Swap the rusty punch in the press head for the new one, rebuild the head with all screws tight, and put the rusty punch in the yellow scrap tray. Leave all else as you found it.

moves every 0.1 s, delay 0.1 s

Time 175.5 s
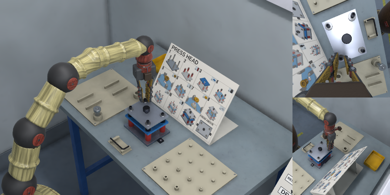C541 R493833643500600500404500472021e422746567

R500498499500554500500
R500498499500534500500
hold
R499499499
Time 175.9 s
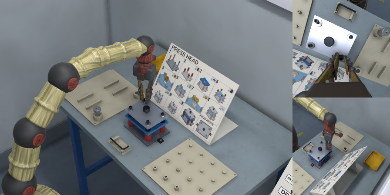C541 R493832643499600500409499542015e423746567

R499499499500500499496
hold
hold
R499499498500475501500
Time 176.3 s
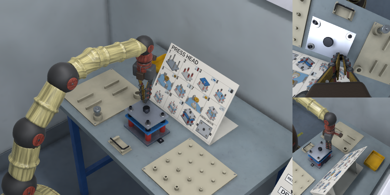C541 R493832643500600500410500544009e422746567

R499499498500451501500
R499499498500443500500
R499499498500442500500
R499499498500442501500
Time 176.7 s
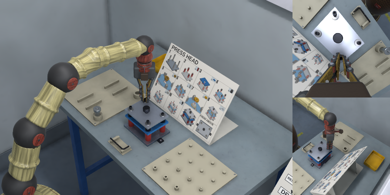C541 R493832643500600500401500488009e422746567

R499499498500442501500
R500499498500442500500
R500499498500442500500
R500499498500442501500
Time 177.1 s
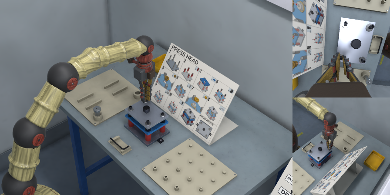C541 R493832643500600500445500416009e422746566

R500499498500442501500
R499499499500442500500
R499499499500442500500
R499499499500442501500
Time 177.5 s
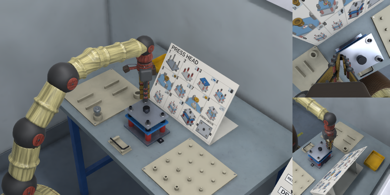C541 R493832643500600500529500404009e422746566

R499499499500442501500
R499499499500442500500
R499499499500442500500
R499499499500442500500
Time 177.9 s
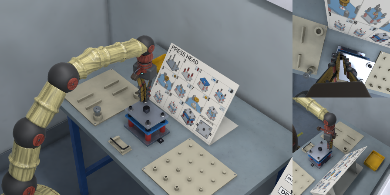C541 R493832643500600500592500460009e422746567

R499499499500442500500
R499499499500442500500
R499499499500442500500
R499499499500442500500
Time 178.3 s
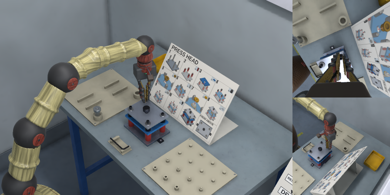C541 R493832643500600500589500545009e422746567

R499499499500442500500
R499499498500443500500
R499499498500443500500
R499499498500442500500
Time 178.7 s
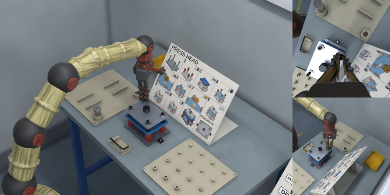C541 R493832643500600500524500597009e422746567

R499499498500445500512
R499499498500465500500
R499499498500486500500
hold
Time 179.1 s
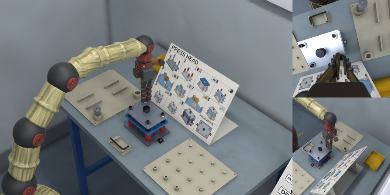C541 R493832643500600500453500588009e422746567

hold
hold
hold
hold
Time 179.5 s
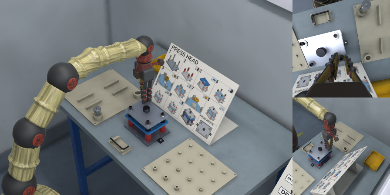C541 R493832643500600500450500587021e422746567

hold
R500498499500524500500
R500498499500548500500
R500498499500558500500
R500498499500558500500
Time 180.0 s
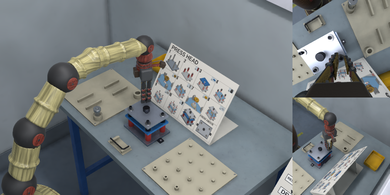C541 R493832643500600500483500599021e422746567

R500498499500558500500
R500498499500558500500
R500499498500558500500
R500499498500558500500
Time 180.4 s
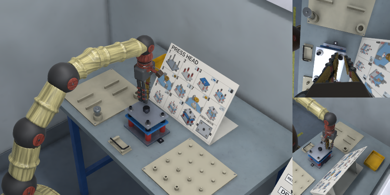C541 R493832643500600500565500576021e422746567

R500498498500558500500
R499498499500558500500
R499498499499558500500
R499499499499558500500
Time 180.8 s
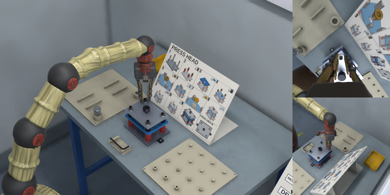C541 R493832643500600500600500499021e422746567

R500499499500559500500
R500498498500559500500
R499498498500558500500
R499498498500558499500
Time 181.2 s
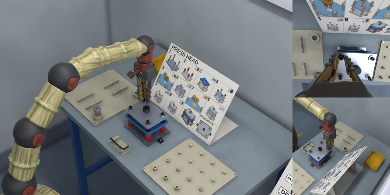C541 R493832643500600500563500422021e423746567

R499498499500558499500
R499498499500558500500
R499499499500558500500
R499499499500558500500
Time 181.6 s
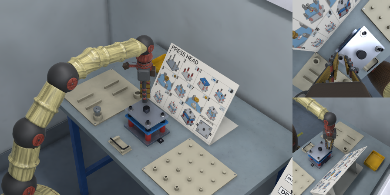C541 R493832643500600500481500402021e422746567

R499498499500558500500
R499498499500558500500
R500498499500558499500
R500499499500558499487
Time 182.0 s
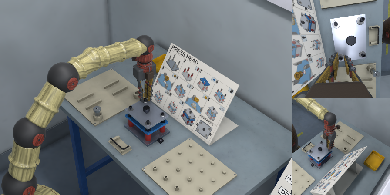C541 R493832643500600500413500451021e422746567

R499499500500558500500
R499498500500554500500
R500498499500534500500
hold
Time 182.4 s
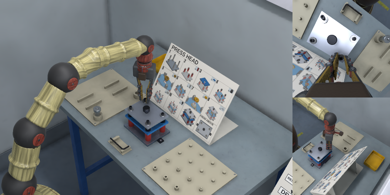C541 R493832643500600500406500533021e422746567

hold
hold
R499498499500500500496
hold
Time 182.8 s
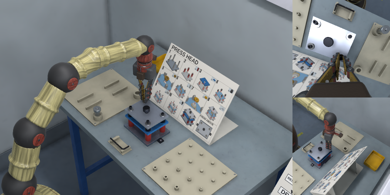C541 R493832643500600500410500543011e422746567

R499498499500500500497
R500498499500500500497
R500498499500500500497
R500498499501496500497
R499499498501476500497
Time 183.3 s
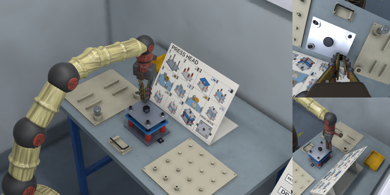C541 R493832643499600500410500543010e423746567

R499499498500454500497
R499499498500444500497
R499499498500442500497
R500499498500442500497
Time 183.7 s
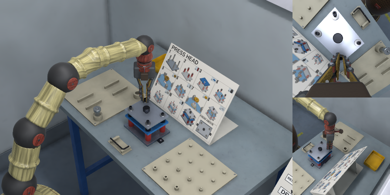C541 R493832643500600500401500488010e422746567

R500499498500442500497
R500499498500442501497
R500499499500442501497
R499499499500442500500
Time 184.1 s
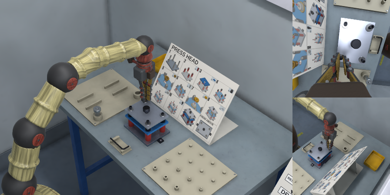C541 R493832643500600500445500416010e422746567

R499499499500442500497
R499499499500442500497
R499499499500442501497
R499499499500442501497
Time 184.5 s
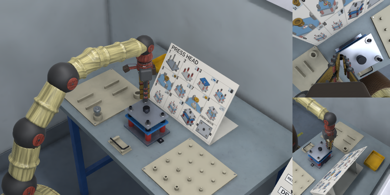C541 R493832643500600500529500404010e422746567

R499499499500442500500
R499499499500442500497
R499499499500442501497
R499499499500442501497
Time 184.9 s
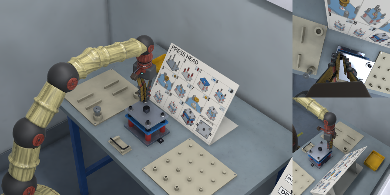C541 R494832643500600500592500460010e422746567

R499499499500442500500
R499499499500442500500
R499499499500442500497
R499499498500443500497
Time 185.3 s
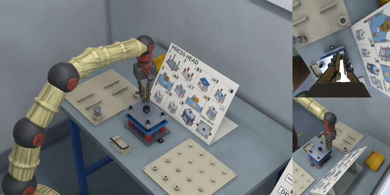C541 R494832643500600500589500545010e423746567

R499499498500443500500
R499499498500442500497
R499499498500442500497
R499499498500442500500
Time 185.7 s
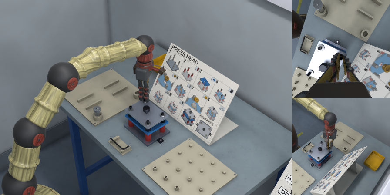C541 R493832643500600500524500597010e422746567

R499499498500446500511
R499499498500465500500
R499499498500486500500
hold
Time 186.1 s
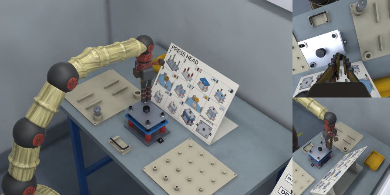C541 R493832643500600500453500588010e422746567

R500498499500500500500
hold
hold
hold
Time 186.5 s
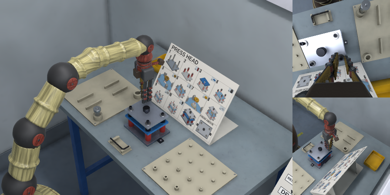C541 R493832643500600500450500587021e422746567

hold
R500498499500524500500
R500498499500548500500
R500499499500557500500
R500499499500558500500
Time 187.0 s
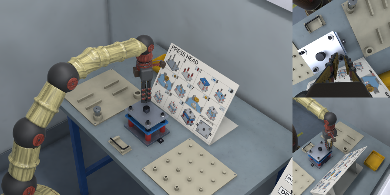C541 R493832643500600500483500599021e422746567

R500498499500558500500
R500498498500558500500
R500498498500558500500
R500498498500558500500
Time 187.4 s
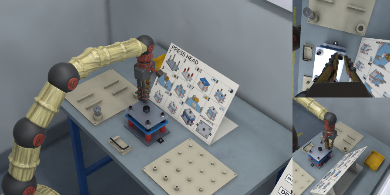C541 R493832643500600500565500576021e423746567

R500498499500558500500
R499499499500558500500
R499499499499558500500
R499498498499559500500
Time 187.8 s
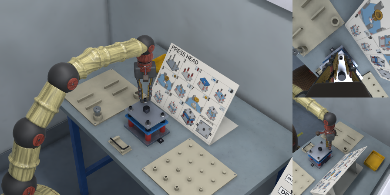C541 R493832643500600500600500500021e422746567

R500498498500559500500
R500498498500558499500
R499499499500558500500
R499499499500558500500
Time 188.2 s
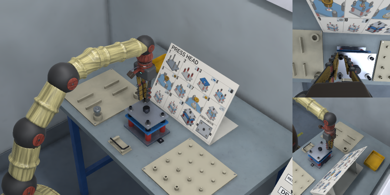C541 R493832643500600500563500423021e422746567

R499499499500558500500
R499498499500558500500
R499498499500558500500
R499498499500558499500
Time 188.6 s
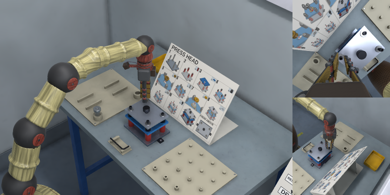C541 R493832643500600500481500402021e422746567

R499498499500558499500
R499498499500558500500
R500499499500558500500
R500499499500558500487
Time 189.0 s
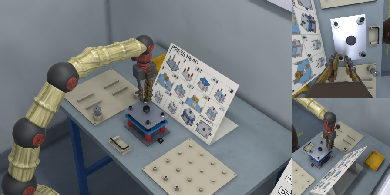C541 R493832643500600500413500451021e422746567

R499498499500558500500
R499498499500554500500
R500498499500534499500
hold
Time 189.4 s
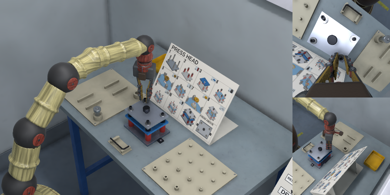C541 R493832643499600500406500533021e422746567

R499498499500502500500
hold
R499499499500500500496
hold
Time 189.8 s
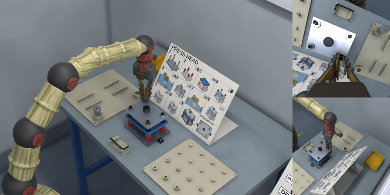C541 R493832643500600500410500544010e422746567

hold
R499498498500475500500
R499498498500451500500
R499498498500442501500
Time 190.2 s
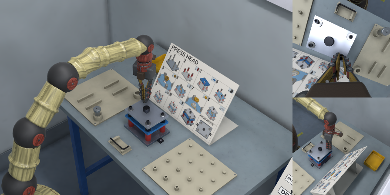C541 R493832643500600500405500530009e422746567

R500498498500442501500
R500498498500442500500
R500498498501442500500
R500498498500442501500
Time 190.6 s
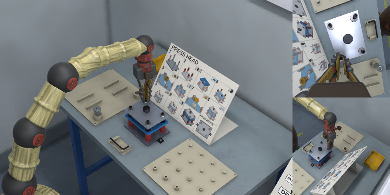C541 R493832643500600500415500447009e422746567

R500498498500442501500
R500498498500441500500
R500498498500441500500
R500498498500442500500
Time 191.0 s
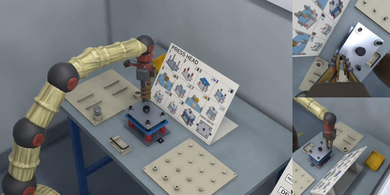C541 R493832643500600500487500401009e422746566

R499498499500442500500
R499498499500442500500
R499498499500442500500
R499498499500442500500
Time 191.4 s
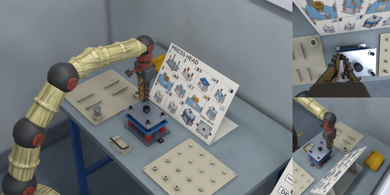C541 R493832643500600500567500426009e422746566

R500498499500442500500
R499498499500442500500
R499498499500442500500
R499498499500442500500
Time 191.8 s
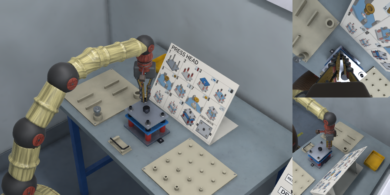C541 R493832643500600501600500504009e422746566

R499498499500442500500
R499498499500442500500
R499498499500442500500
R499498499500441500500
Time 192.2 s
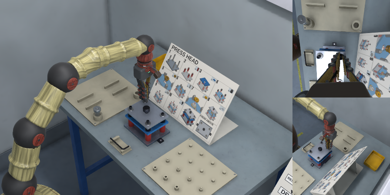C541 R493831643500600501561500579009e422746566

R499498498500441500500
R499498498500442500500
R499498498500446500500
R499498498500466500500
